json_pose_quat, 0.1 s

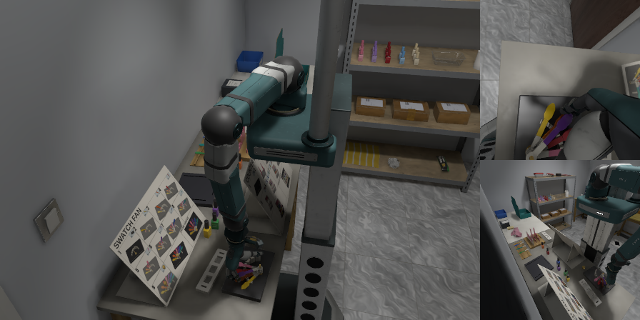R 121 272 94, -43 -43 -80, 57 56 -60, 96, tips 15 -12 123, 21 106 124, 4 107 125. Base. Camera -74 1110 1193, 20 -77 -60, -97 -23 -3
{"arm": {"position": [0.121, 0.272, 0.094], "rotation": [0.122, -0.366, -0.874, 0.295], "gripper": 0.096, "thumb": [0.015, -0.012, 0.123], "index": [0.021, 0.106, 0.124], "middle": [0.004, 0.107, 0.125]}, "base": [0.000, 0.000, 0.000]}

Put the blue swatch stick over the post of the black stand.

{"arm": {"position": [0.131, 0.258, 0.095], "rotation": [0.171, -0.512, -0.798, 0.269], "middle": [0.004, 0.106, 0.125]}}
